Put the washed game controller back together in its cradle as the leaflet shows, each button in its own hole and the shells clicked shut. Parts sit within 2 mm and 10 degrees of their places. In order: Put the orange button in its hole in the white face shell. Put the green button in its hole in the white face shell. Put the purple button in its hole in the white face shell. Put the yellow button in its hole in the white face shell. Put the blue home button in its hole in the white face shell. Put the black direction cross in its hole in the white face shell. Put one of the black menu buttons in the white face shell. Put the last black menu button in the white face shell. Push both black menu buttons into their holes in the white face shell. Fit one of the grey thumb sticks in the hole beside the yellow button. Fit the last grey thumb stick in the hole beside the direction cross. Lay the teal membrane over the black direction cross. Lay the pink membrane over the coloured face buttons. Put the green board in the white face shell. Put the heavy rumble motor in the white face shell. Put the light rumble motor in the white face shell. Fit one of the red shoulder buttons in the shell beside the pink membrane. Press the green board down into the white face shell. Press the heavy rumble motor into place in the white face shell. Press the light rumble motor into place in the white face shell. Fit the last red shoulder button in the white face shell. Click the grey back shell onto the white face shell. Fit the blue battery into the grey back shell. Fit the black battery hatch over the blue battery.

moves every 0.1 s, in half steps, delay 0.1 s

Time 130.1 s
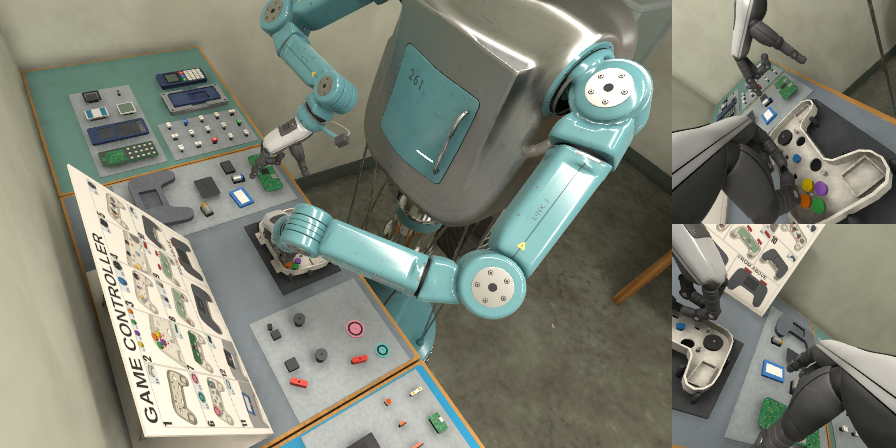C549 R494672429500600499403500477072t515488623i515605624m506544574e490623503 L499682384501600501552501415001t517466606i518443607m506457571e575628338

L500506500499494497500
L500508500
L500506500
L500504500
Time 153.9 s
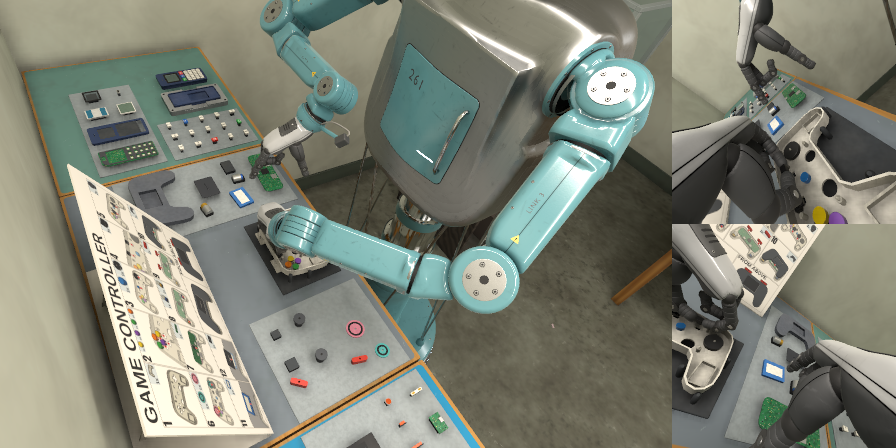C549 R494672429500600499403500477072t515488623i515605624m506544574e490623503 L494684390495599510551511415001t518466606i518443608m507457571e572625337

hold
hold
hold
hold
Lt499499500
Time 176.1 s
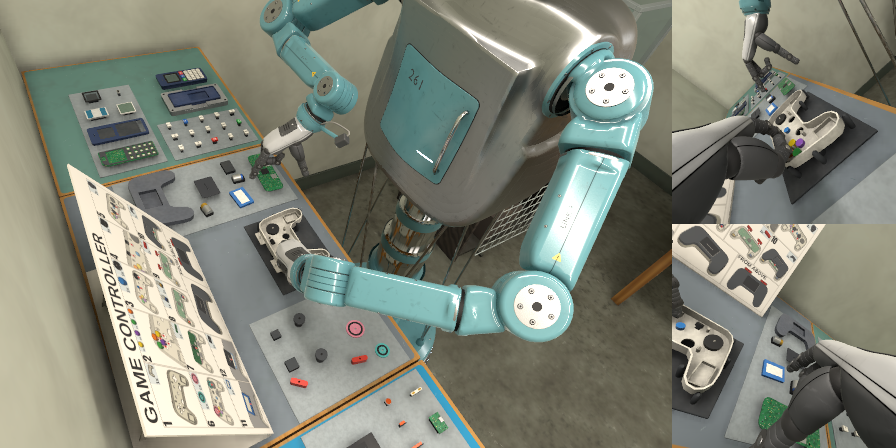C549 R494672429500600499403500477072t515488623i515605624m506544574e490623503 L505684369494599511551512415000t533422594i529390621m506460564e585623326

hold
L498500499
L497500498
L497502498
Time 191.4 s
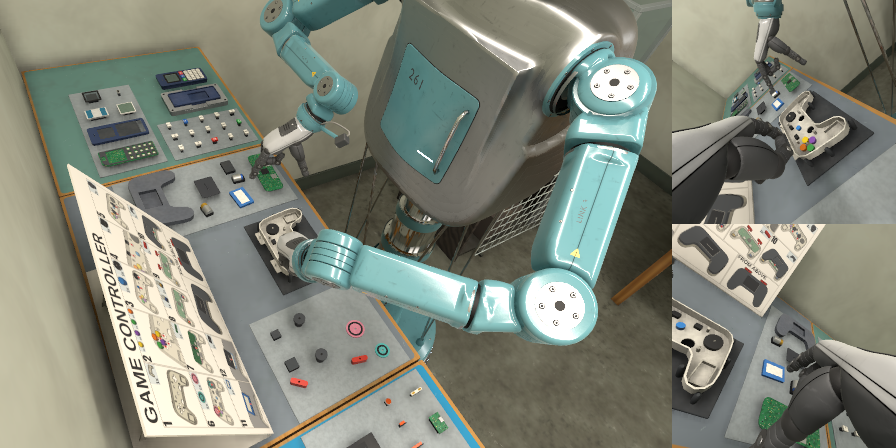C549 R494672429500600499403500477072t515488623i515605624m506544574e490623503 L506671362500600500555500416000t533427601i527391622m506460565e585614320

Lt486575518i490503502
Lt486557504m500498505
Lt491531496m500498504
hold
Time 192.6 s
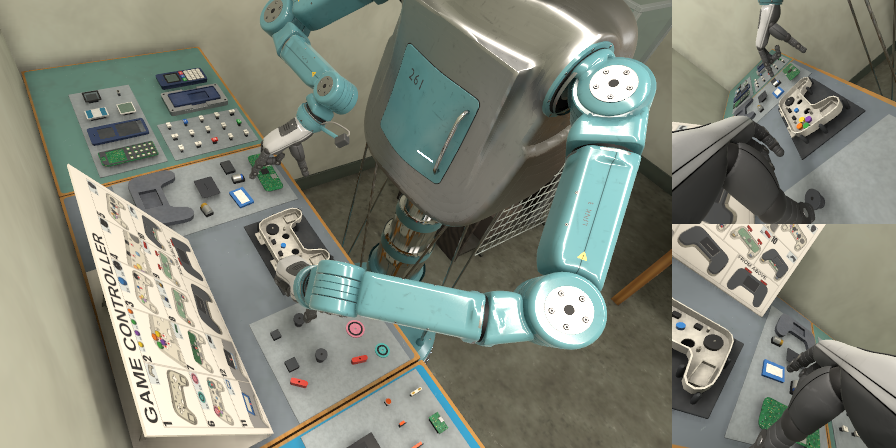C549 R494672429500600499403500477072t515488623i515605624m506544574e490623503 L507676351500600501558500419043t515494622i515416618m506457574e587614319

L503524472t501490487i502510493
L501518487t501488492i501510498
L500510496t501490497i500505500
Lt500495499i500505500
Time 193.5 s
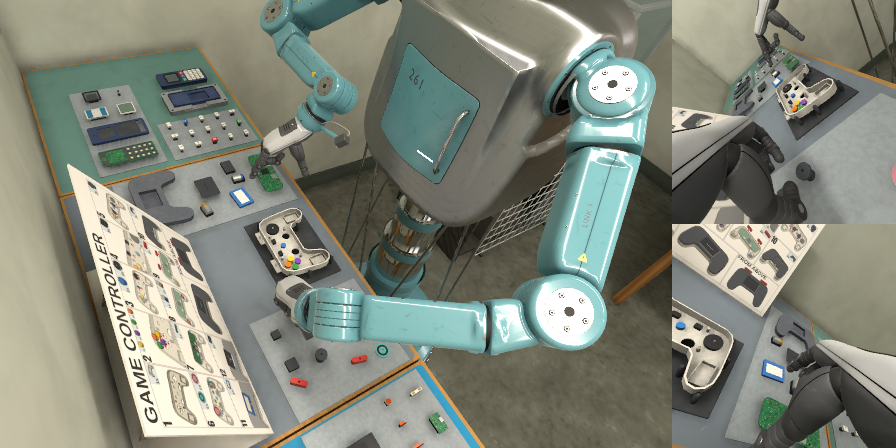C549 R494672429500600499403500477072t515488623i515605624m506544574e490623503 L508680346500600500560500420017t516477606i517433608m506457574e589615320

Lt501497500
Lt500501499i500501499m500500499
L504506505t500499500i500500499m499500500
L513514510i500499500m500500501
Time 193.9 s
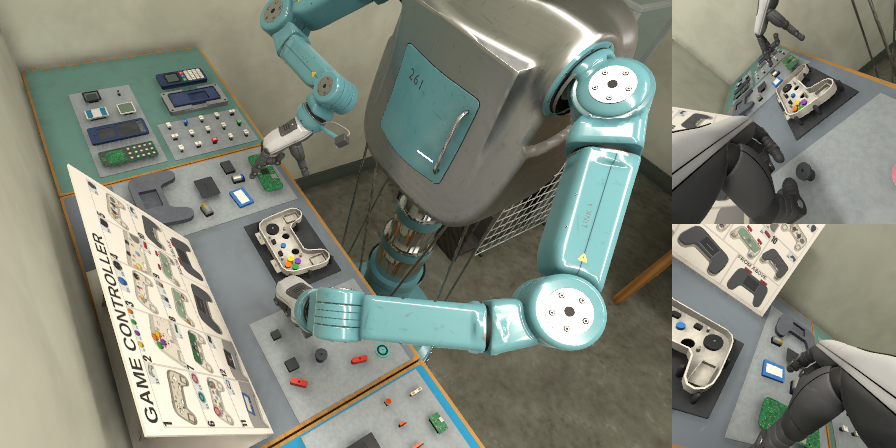C549 R494672429500600499403500477072t515488623i515605624m506544574e490623503 L508680346500600500560500420014t517474606i517433607m506457574e589615320

L514520511i500499500m500500501
L507522507
L502518504
L501514503
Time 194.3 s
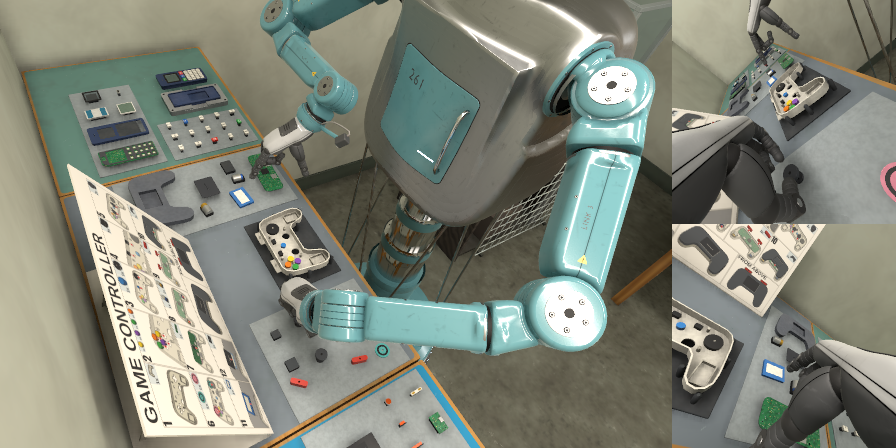C549 R494672429500600499403500477072t515488623i515605624m506544574e490623503 L510684347500600500560500420013t517473606i517433607m506457575e590617321

L500508500
hold
L500500500
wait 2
Lt500497500i500503501
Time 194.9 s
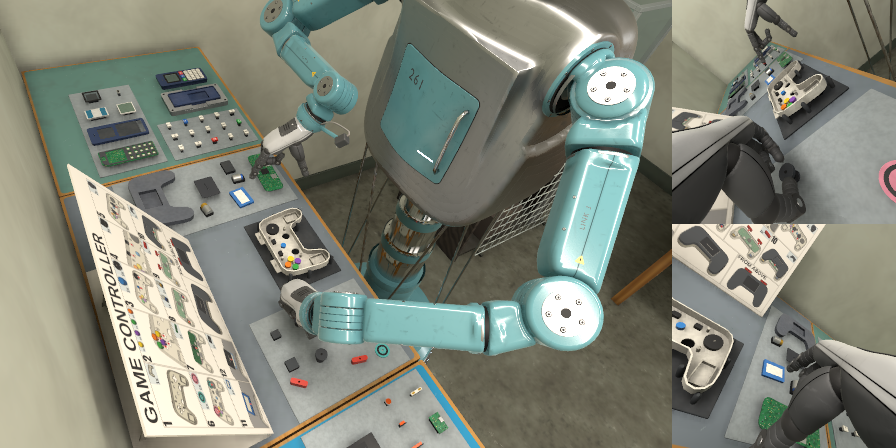C549 R494672429500600499403500477072t515488623i515605624m506544574e490623503 L510686348500600500560500420013t517473606i517433607m506457575e590618321

Lt500496500i500504501
Lt500496500i500505500
Li501506500
Li501506500
Lt500502499i500501499m500500499
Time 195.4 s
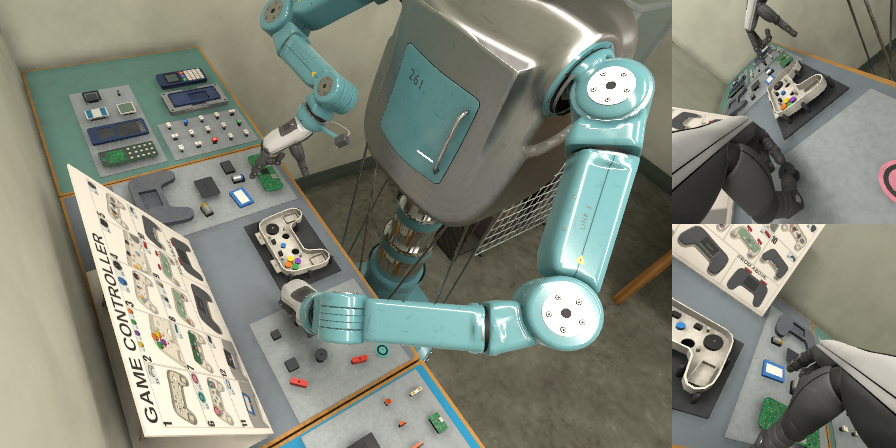C549 R494672429500600499403500477072t515488623i515605624m506544574e490623503 L510686348500600500560500420007t517469607i518437608m506457575e590618321

Lt500501499m500500497
Lt500498499i500502499
Lm500500497
Lm500500498
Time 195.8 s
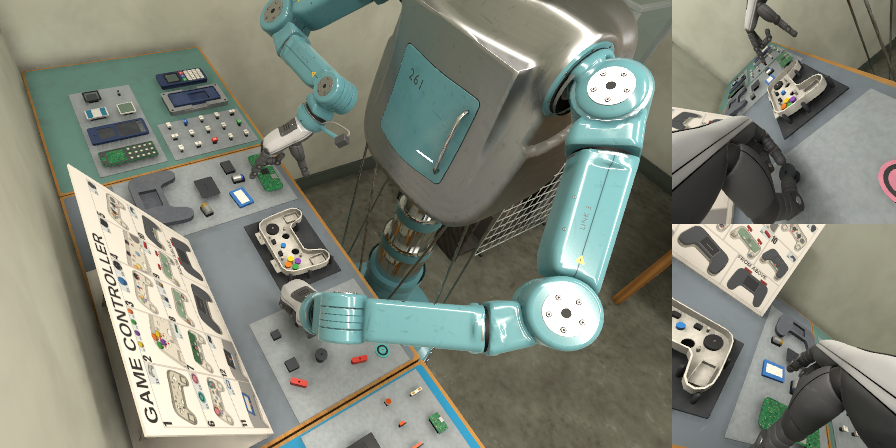C549 R494672429500600499403500477072t515488623i515605624m506544574e490623503 L510686348500600500560500420008t517471606i518438608m506457572e590618321

L500500500i501503499m500500498
L500494500
L500486500
L500472500
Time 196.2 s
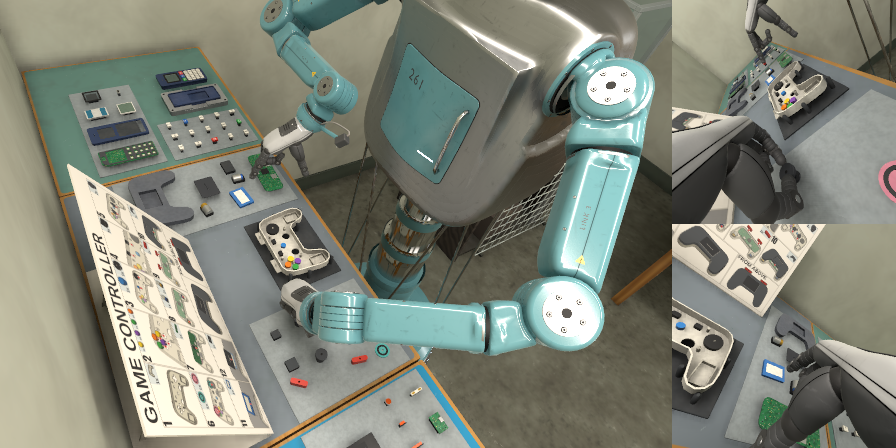C549 R494672429500600499403500477072t515488623i515605624m506544574e490623503 L510685348500600500560500420007t517470607i518438608m506457570e590618321

L500464500
L502468501
L502478501
L500490500
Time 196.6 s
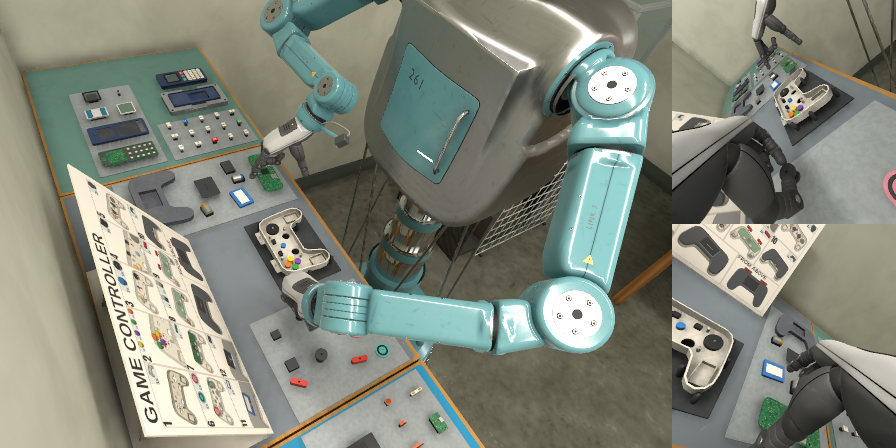C549 R494672429500600499403500477072t515488623i515605624m506544574e490623503 L510679348500600500560500420007t517470607i518438608m506457570e591615319

hold
hold
hold
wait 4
L499490513
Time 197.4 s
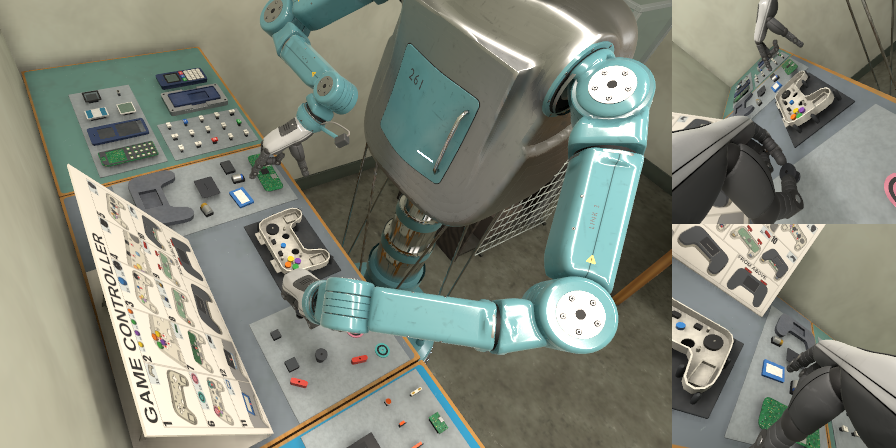C549 R494672429500600499403500477072t515488623i515605624m506544574e490623503 L510678348500600500560500420007t517470607i518438608m506457570e591615319

L497484528497498501500
L495486553493498503500
L494492579490500508500e488502504
L493496596487500511500
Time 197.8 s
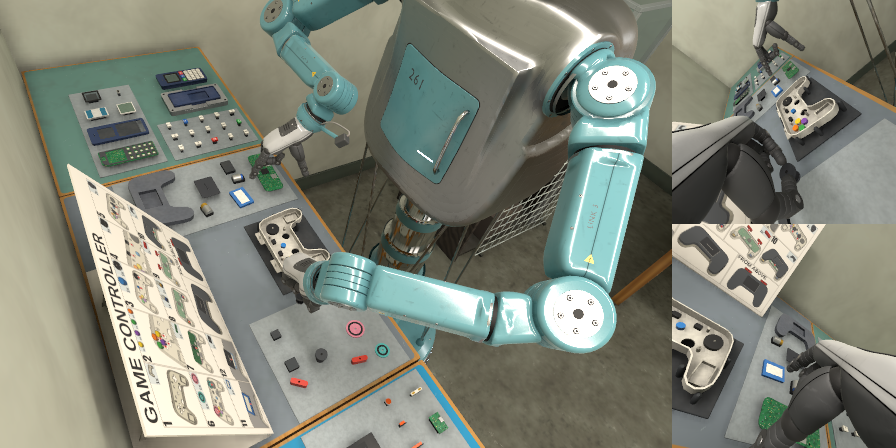C549 R494672429500600499403500477072t515488623i515605624m506544574e490623503 L510675356498600497560499420007t517470607i518438608m506457570e591615319

L494500602487500511500
L495504600489500510500
L494506590489498510500
L495512574490498508500
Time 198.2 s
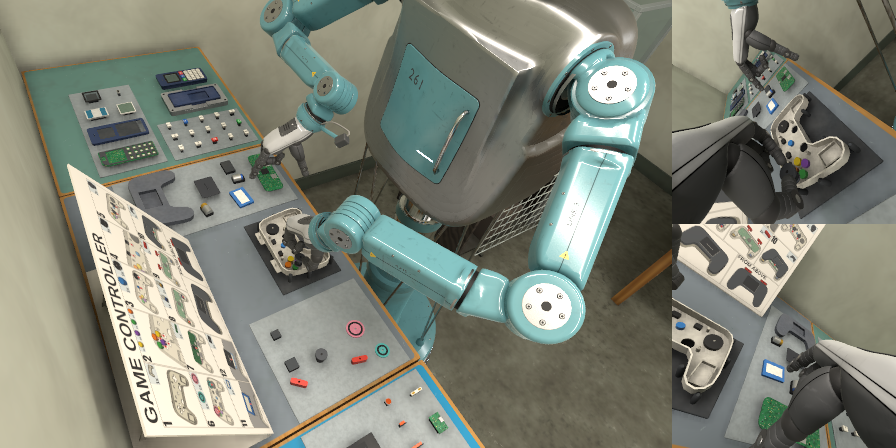C549 R494672429500600499403500477072t515488623i515605624m506544574e490623503 L508675377491599488561496421007t517470607i518438608m506457570e586619323

L494520555
L497524528
L499520509499502502500
hold
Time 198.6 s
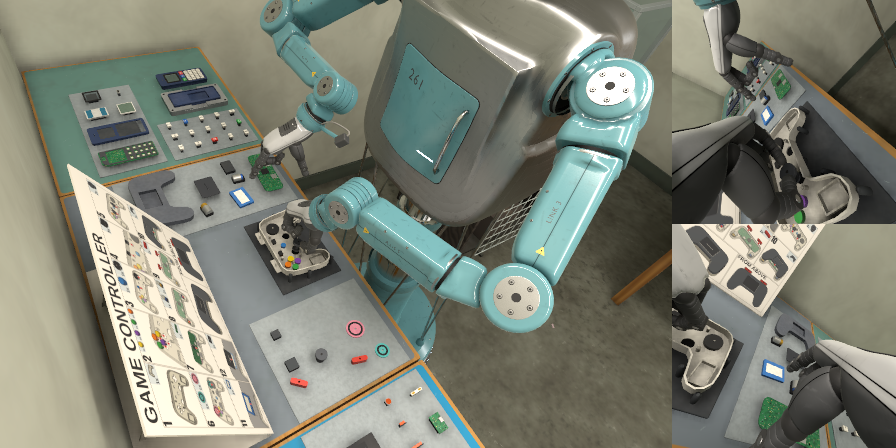C549 R494672429500600499403500477072t515488623i515605624m506544574e490623503 L507679387488598484561495421007t517470607i518438608m506457570e582624330

L500504500500500500500
hold
hold
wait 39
L498500499500500504500
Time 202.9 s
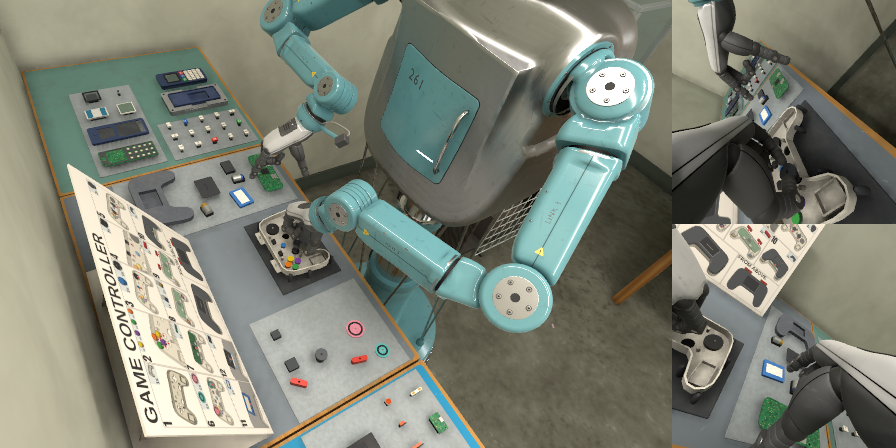C549 R494672429500600499403500477072t515488623i515605624m506544574e490623503 L507680387488598484561495421007t517470607i518438608m506457570e582625330

L496500495499500509500
L498502496
hold
L501502503
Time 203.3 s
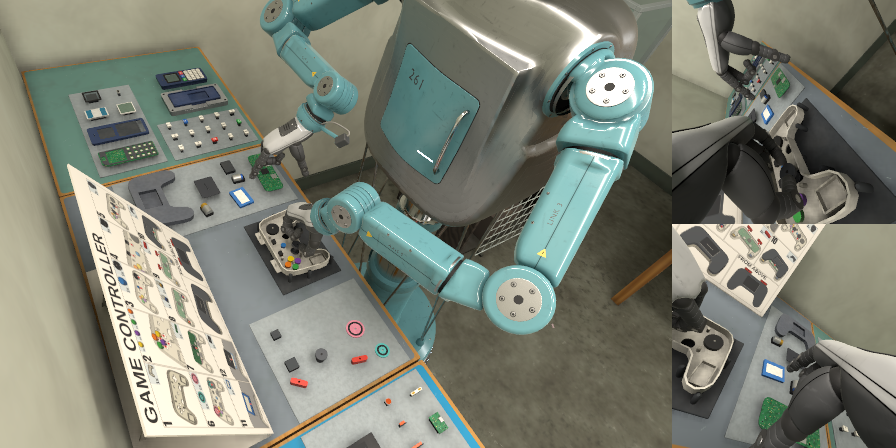C549 R494672429500600499403500477072t515488623i515605624m506544574e490623503 L506681386484597484561497421007t517470607i518438608m506457570e583625330

L501502503
L503502502
hold
L500504500503498495500
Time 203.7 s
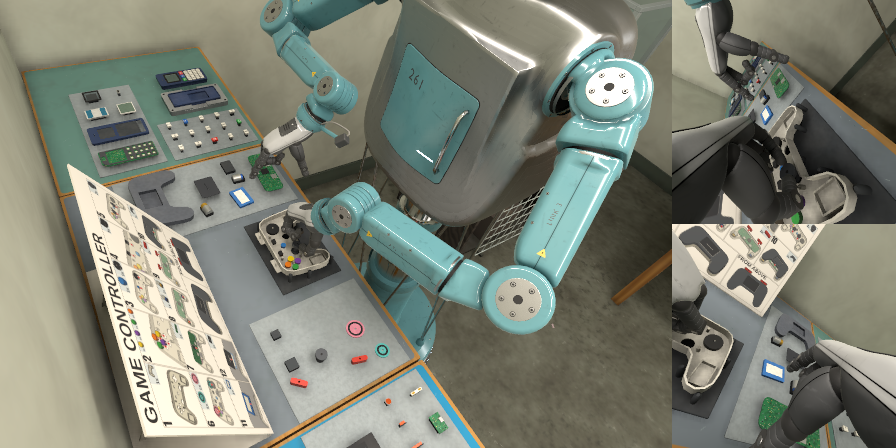C549 R494672429500600499403500477072t515488623i515605624m506544574e490623503 L507681387484597484561497421007t517470607i518438608m506457570e583626330

L498506499508498491500
L495506497512500484500
L494506494516500477500
L493506493517500480500
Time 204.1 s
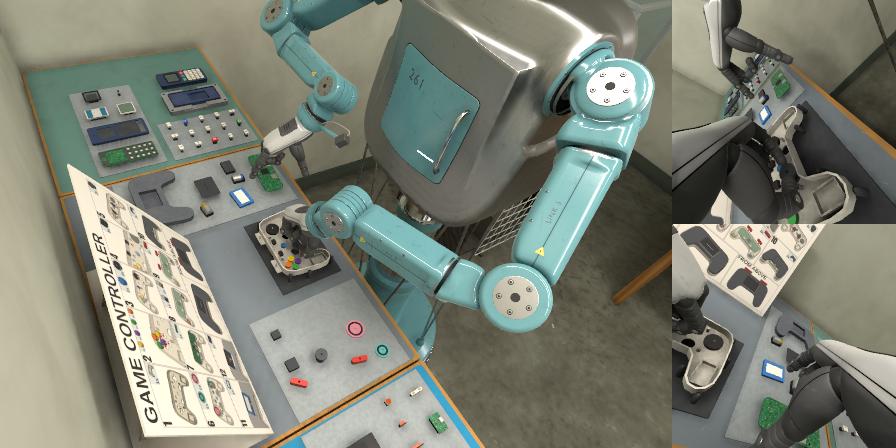C549 R494672429500600499403500477072t515488623i515605624m506544574e490623503 L506682386493599490561496421007t517470607i518438608m506457570e582625330

L493508493514500485500
L493508496508500491500
L497508498
hold
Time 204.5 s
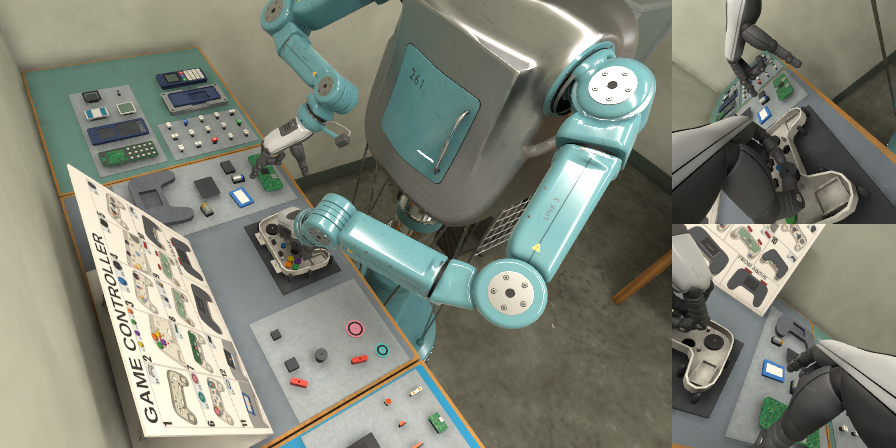C549 R494672429500600499403500477072t515488623i515605624m506544574e490623503 L506682386503600499561497421008t518470607i518438608m506457570e578623330

hold
hold
hold
hold
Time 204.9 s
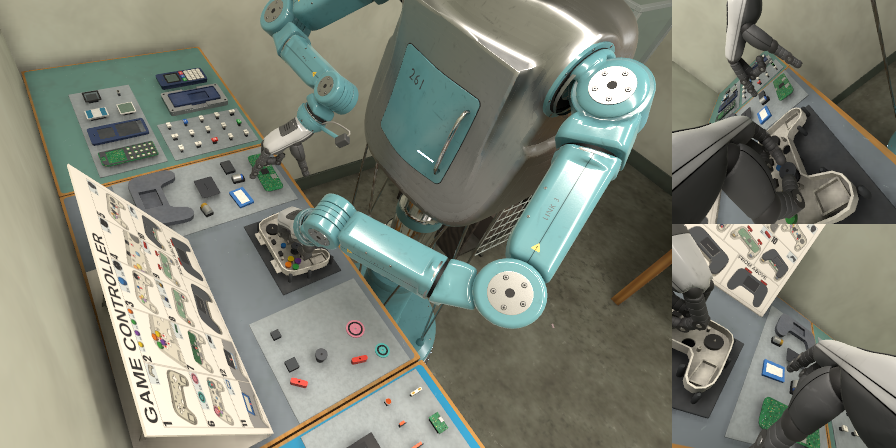C549 R494672429500600499403500477072t515488623i515605624m506544574e490623503 L506682386503600499561497421008t518470607i518438608m506457570e578623330

hold
hold
hold
hold
hold
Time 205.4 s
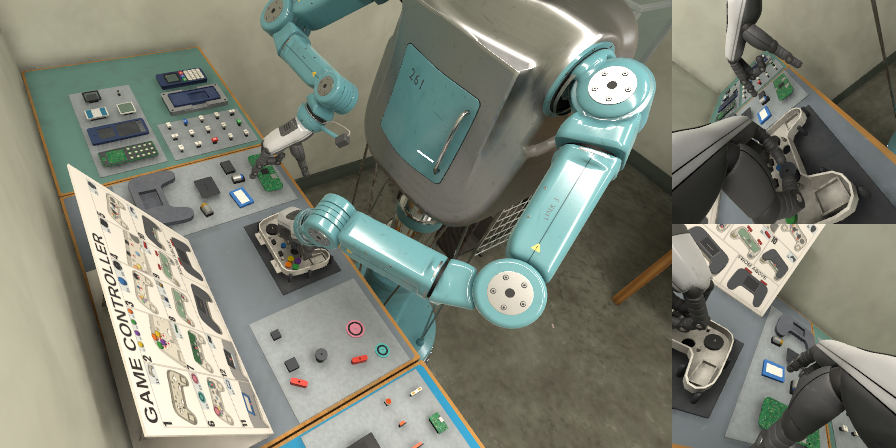C549 R494672429500600499403500477072t515488623i515605624m506544574e490623503 L506682386503600499561497421008t518470607i518438608m506457570e578623330

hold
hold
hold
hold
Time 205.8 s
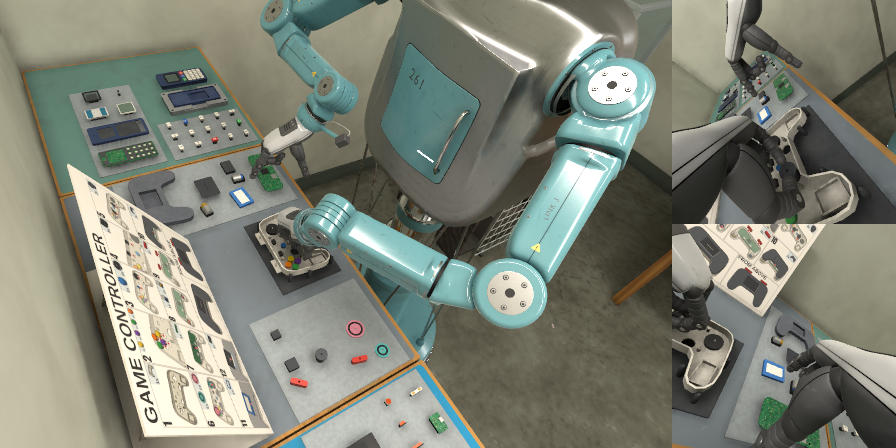C549 R494672429500600499403500477072t515488623i515605624m506544574e490623503 L506682386503600499561497421008t518470607i518438608m506457570e578623330

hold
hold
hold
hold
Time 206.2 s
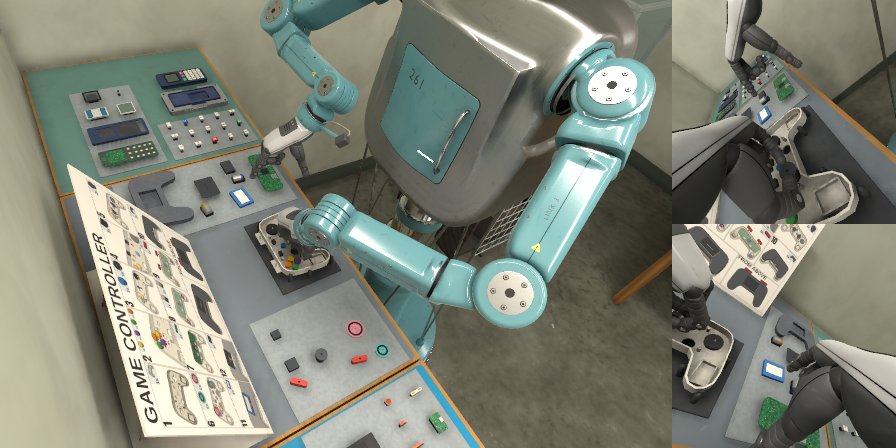C549 R494672429500600499403500477072t515488623i515605624m506544574e490623503 L506682386503600499561497421008t518470607i518438608m506457570e578623330

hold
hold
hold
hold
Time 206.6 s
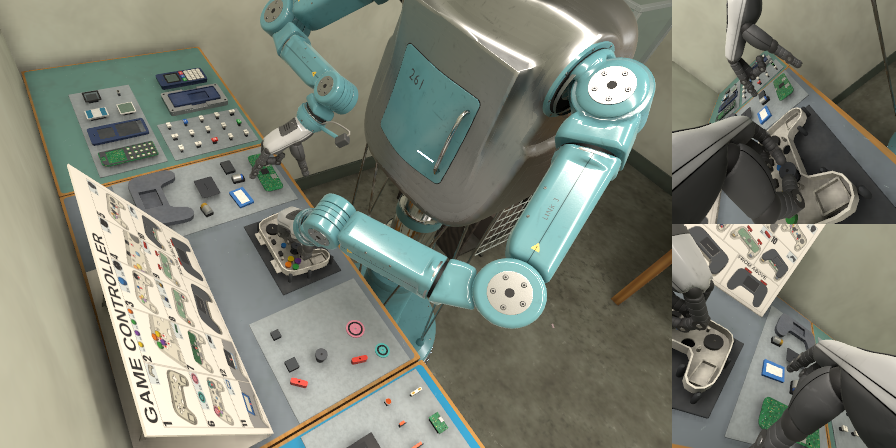C549 R494672429500600499403500477072t515488623i515605624m506544574e490623503 L506682386503600499561497421007t518470607i518438608m506457570e578623330

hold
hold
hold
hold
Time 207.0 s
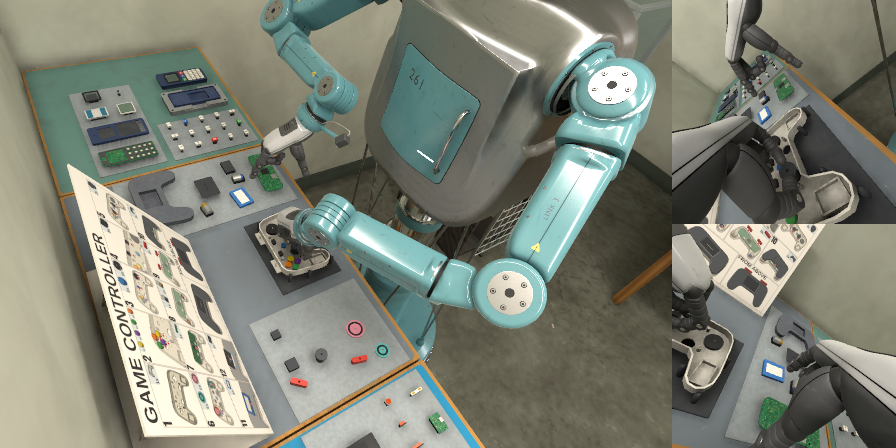C549 R494672429500600499403500477072t515488623i515605624m506544574e490623503 L506682386503600499561497421007t518470607i518438608m506457570e578623330

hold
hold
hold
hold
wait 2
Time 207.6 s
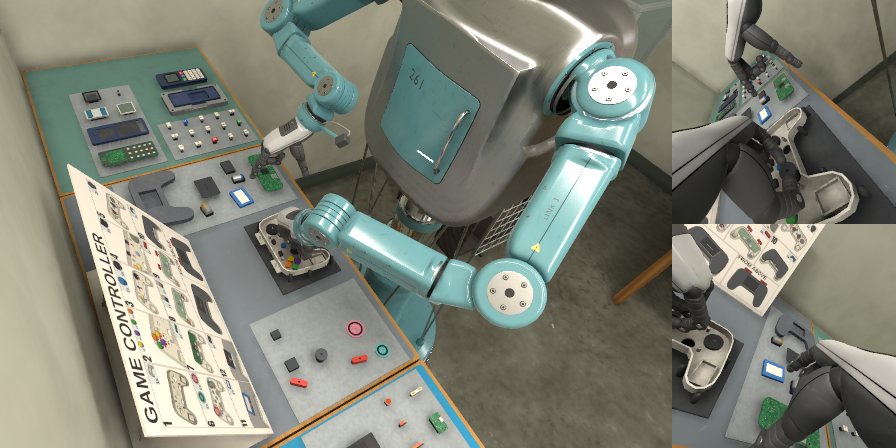C549 R494672429500600499403500477072t515488623i515605624m506544574e490623503 L506682386503600499561497421008t518470607i518438608m506457570e578623330

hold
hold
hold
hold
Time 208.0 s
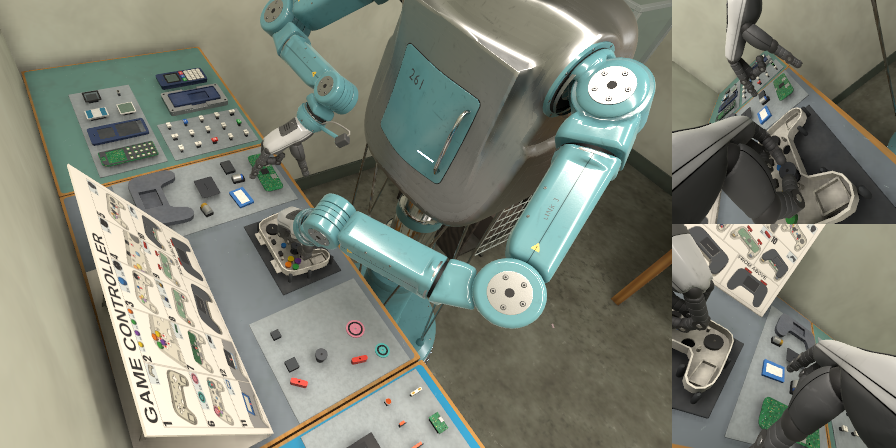C549 R494672429500600499403500477072t515488623i515605624m506544574e490623503 L506682386503600499561497421008t518470607i518438608m506457570e578623330

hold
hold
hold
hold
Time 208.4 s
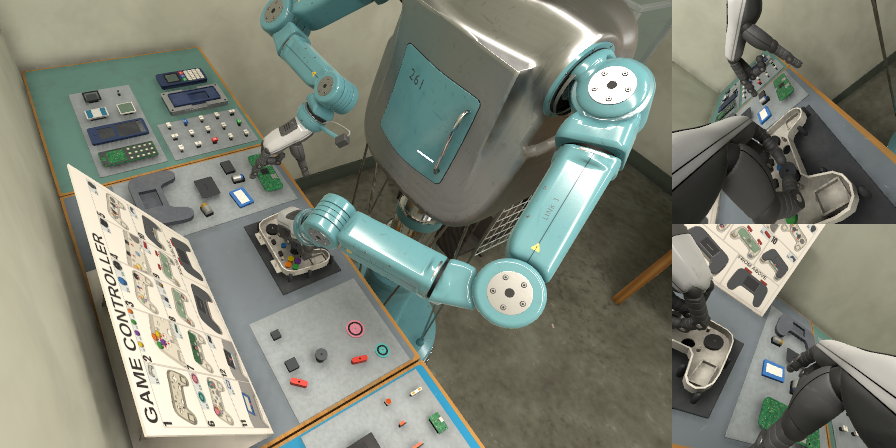C549 R494672429500600499403500477072t515488623i515605624m506544574e490623503 L506682386503600499561497421008t518470607i518438608m506457570e578623330

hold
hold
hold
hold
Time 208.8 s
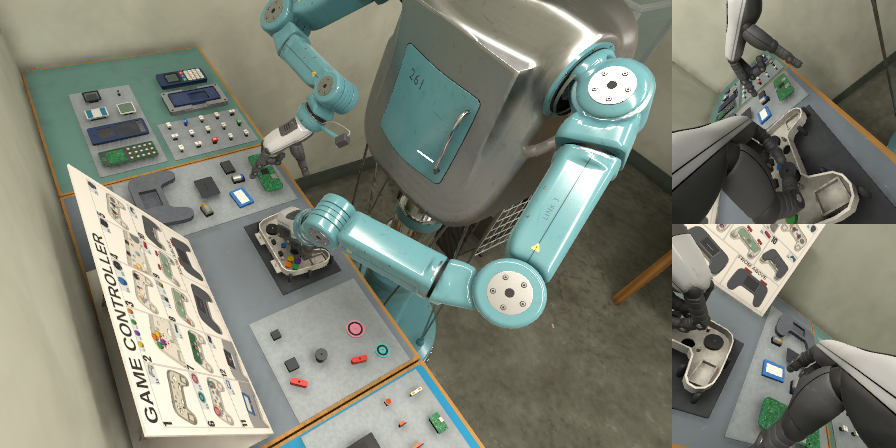C549 R494672429500600499403500477072t515488623i515605624m506544574e490623503 L506682386503600499561497421008t518470607i518438608m506457570e578623330

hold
L498504499
L498500499
L498498499
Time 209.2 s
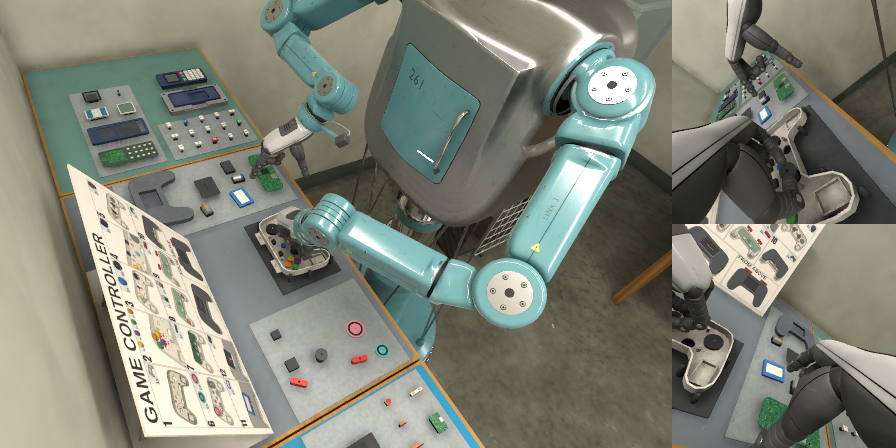C549 R494672429500600499403500477072t515488623i515605624m506544574e490623503 L506682386503600499561497421007t518470607i518438608m506457570e578623330

L500496500
L500496500
hold
hold
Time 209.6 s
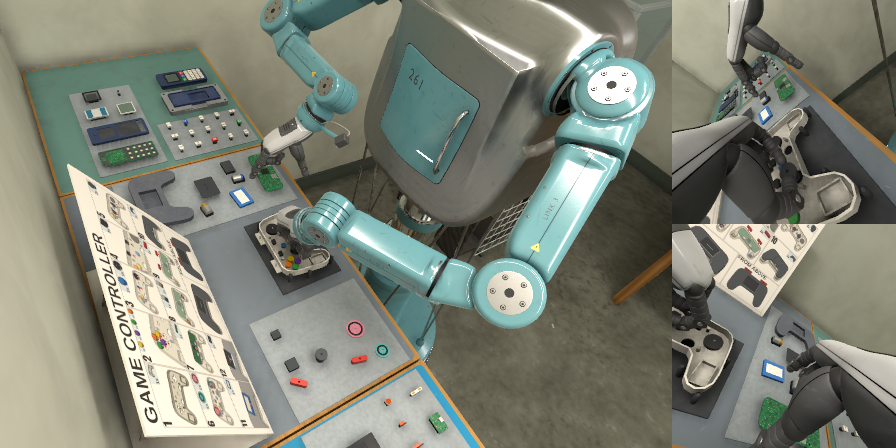C549 R494672429500600499403500477072t515488623i515605624m506544574e490623503 L506681386503600499561497421007t517470607i518438608m506457570e578623330

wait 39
L497500498505500484500
L495500497512500472500
L493500496516500470500
L496500495516500474500
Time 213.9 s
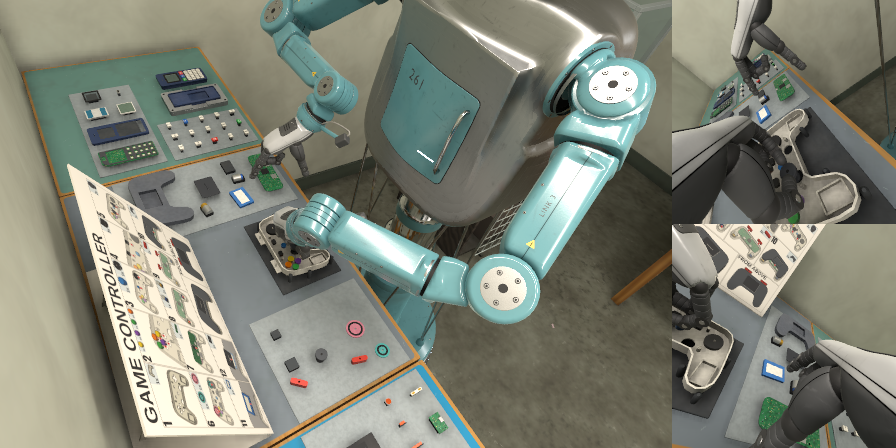C549 R494672429500600499403500477072t515488623i515605624m506544574e490623503 L505681386513599503561494421007t517470607i518438608m506457570e574622332

L498498499509500485500
L500500500
hold
hold
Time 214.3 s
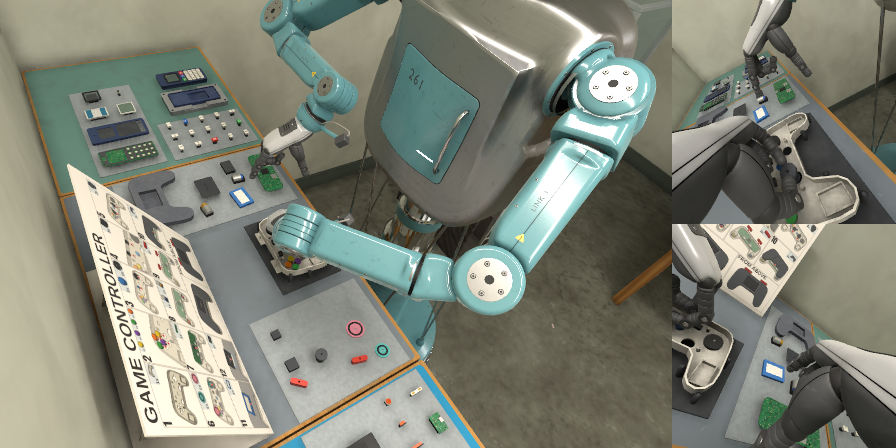C549 R494672429500600499403500477072t515488623i515605624m506544574e490623503 L505681386525596510560493420007t517470607i518438608m506457570e571621334

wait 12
L500502500
hold
L500502500
L498502499
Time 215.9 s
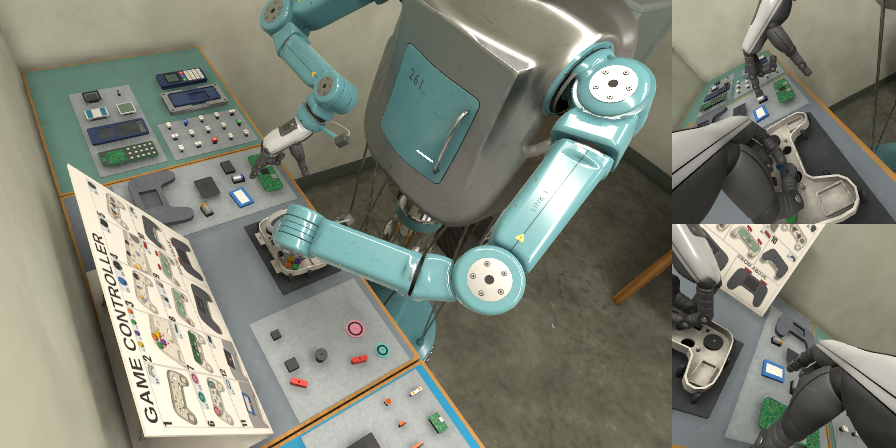C549 R494672429500600499403500477072t515488623i515605624m506544574e490623503 L505681386525596510560493420007t517470607i518438608m506457570e571622334

hold
L498504499
L500504500498500503500
L502504501496500507500
